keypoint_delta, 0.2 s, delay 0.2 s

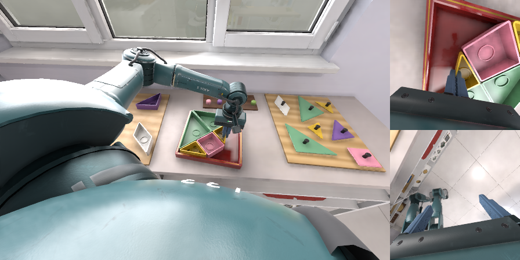R 461 216 -126, 0 100 0, 77 0 -64, 110. L 132 483 380, 0 100 0, -98 0 21, 2. Base. Head 40 50. Camera 525, 0 77 64, 100 0 0

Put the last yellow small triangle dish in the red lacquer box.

L500504499504499499495499501
